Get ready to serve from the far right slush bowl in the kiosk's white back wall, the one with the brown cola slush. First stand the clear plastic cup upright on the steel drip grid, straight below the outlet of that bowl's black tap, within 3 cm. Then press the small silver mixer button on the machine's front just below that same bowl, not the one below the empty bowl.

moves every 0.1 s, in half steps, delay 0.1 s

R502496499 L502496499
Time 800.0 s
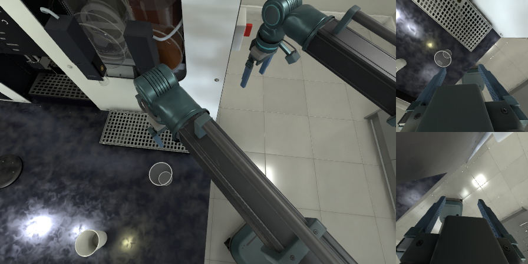C568 R552638353500600500578500562080e568575333 L486638300500600500578500562080e502575280

L501496497503500501500
L499496491507502503500
L497494480515504505500
L497490469526506507500
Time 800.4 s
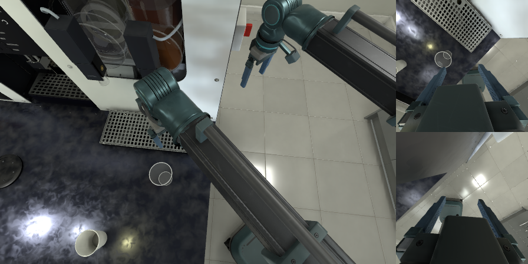C568 R552638353501600500578500562080e568575333 L486638299499600504579499562080e502575278

L495484458536506513500
L492474449542506519500
L492462441544504525500
R501496497 L492450434547502530500
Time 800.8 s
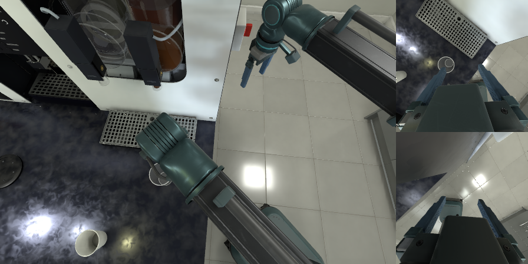C568 R552638353501600500578500562080e568575333 L484634290489594531582491556080e507575256

L493438429544500534500
L495430423541496536500
L497428424536492534500
L501434429531492530500
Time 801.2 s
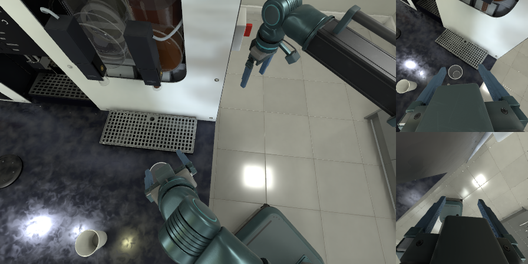C568 R552638353501600500578500562080e568575333 L483622274467574558583495555080e521575225

L502444440523492526500
L500458455514492519500
L501476476509496511500
L502488492
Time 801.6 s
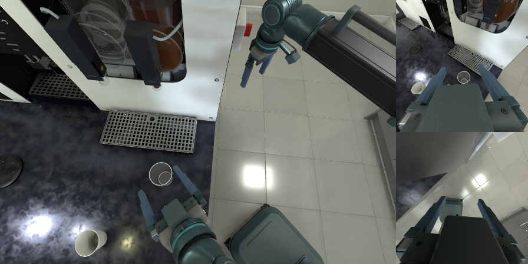C568 R552638353501600500578500562080e568575333 L483612263452558565581500559080e533575207

hold
L502498499
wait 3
L505498497
hold
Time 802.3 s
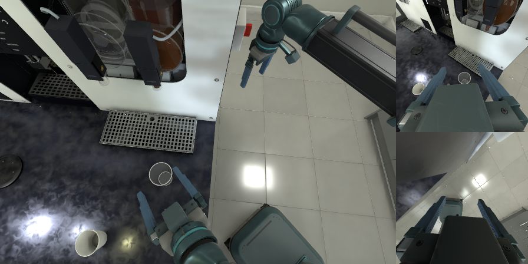C568 R552638353501600500578500562080e568575333 L483611262452558566581500559080e533575206

hold
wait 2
R502502499 L502502499
R502508499e500512500 L502508499e501512502
R502516499e500518500 L502516499e501518502
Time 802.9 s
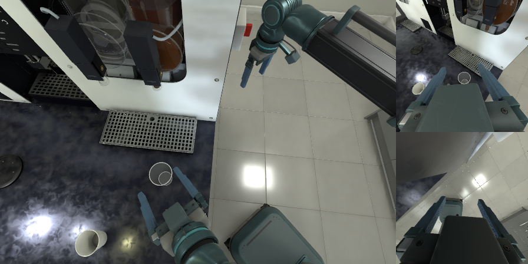C568 R552639353501600500578500562080e568575333 L483612262452558566581500559080e534575206

R502522499e500526500 L501522497e501526502
R502528499e500532500 L502530496e501532502
R502536499e500538500 L503536498e501538502
R503542498e500542500 L502542499e499542503
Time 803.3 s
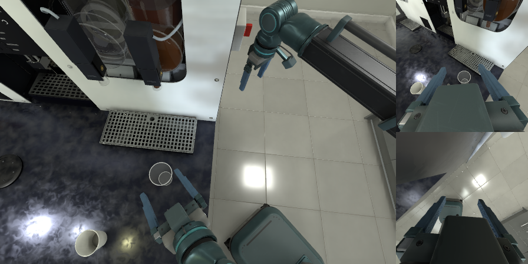C568 R552643353501600500578500562080e568581333 L483616262452557566581500559080e534581206

R502548499e500544500 L502548499e498544504
R501554497e500544500 L501554497e497544507
R501552497e500542500 L502550499e498542504
R502552499e500544500 L502548499e499544503
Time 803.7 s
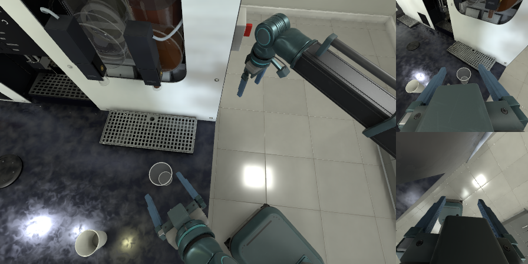C568 R552654353501600500578500562080e568590333 L483628262452559565581500559080e533590206

R502554499e500544500 L503548498e499544503
R502552499e500544500 L503546498e501544502
R502552499e500544500 L502546499e501544502
R502554499e500544500 L501548497e499544503
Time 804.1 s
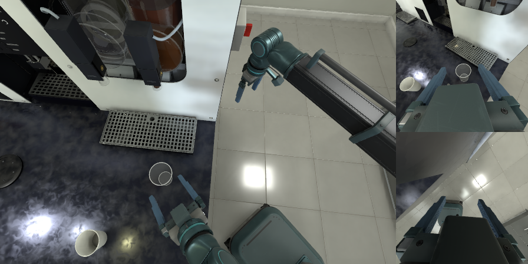C568 R552664353501600500578500562080e568601333 L483638262452559565581500559080e533601206

R502554499e500544500 L501548497e499544503
R502556496e500544500 L502548499e499544503
R502552496e500544500 L502544499e501544502
R502552499e500544500 L502544499e501544502
